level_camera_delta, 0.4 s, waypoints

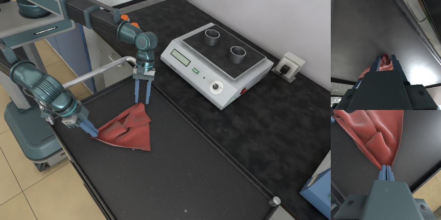R -182 702 408, 41 91 -2, -5 0 -100, 2. L -21 702 574, -2 91 -41, 100 0 -5, 32. Camera 1580, 9 79 60, 99 -11 0

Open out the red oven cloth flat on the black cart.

R500500500500500500498 L504460510465529482500
